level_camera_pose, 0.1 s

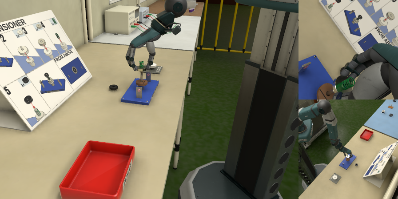R -20 321 886, 0 100 0, -99 0 -10, 31, tips 15 24 124, 24 69 126, 6 70 125. Base. Camera 424, 1 46 89, 100 -3 0
R495580471500600500401500490031t500500500i500500500m500500500 B500500500

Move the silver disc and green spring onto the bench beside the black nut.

R491576472500600500400500490016t501512498i499494499m500494498
